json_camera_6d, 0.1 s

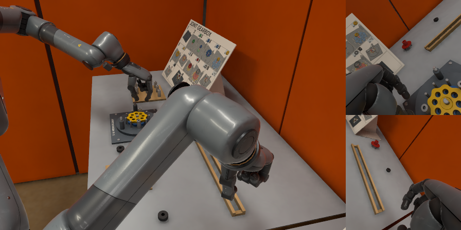R 127 138 537, 0 86 52, 68 -38 63, 15, tips 17 24 108, 26 68 109, 6 44 75, -13 40 67. L -114 -66 1027, 1 86 52, -99 7 -9, 9, tips 17 -29 124, 25 -64 125, 6 -44 75, -13 -41 66. Base. Camera 559, 0 -85 -52
{"right": {"position": [0.127, 0.138, 0.537], "rotation": [-0.731, -0.352, 0.584, 0.682, -0.378, 0.626], "gripper": 0.015, "thumb": [0.017, 0.024, 0.108], "index": [0.026, 0.068, 0.109], "middle": [0.006, 0.044, 0.075], "ring": [-0.013, 0.040, 0.067]}, "left": {"position": [-0.114, -0.066, 1.027], "rotation": [0.115, 0.514, -0.850, -0.993, 0.065, -0.095], "gripper": 0.009, "thumb": [0.017, -0.029, 0.124], "index": [0.025, -0.064, 0.125], "middle": [0.006, -0.044, 0.075], "ring": [-0.013, -0.041, 0.066]}, "base": [0.000, 0.000, 0.000]}

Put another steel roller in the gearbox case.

{"right": {"position": [0.127, 0.138, 0.537], "rotation": [-0.731, -0.352, 0.584, 0.682, -0.378, 0.626], "gripper": 0.015, "thumb": [0.017, 0.024, 0.108], "index": [0.025, 0.067, 0.109], "middle": [0.006, 0.044, 0.074], "ring": [-0.013, 0.040, 0.067]}, "left": {"position": [-0.098, -0.095, 1.059], "rotation": [0.098, 0.515, -0.851, -0.995, 0.056, -0.080], "gripper": 0.009, "thumb": [0.017, -0.029, 0.124], "index": [0.025, -0.063, 0.125], "middle": [0.006, -0.044, 0.074], "ring": [-0.013, -0.041, 0.066]}, "base": [0.000, 0.000, 0.000]}
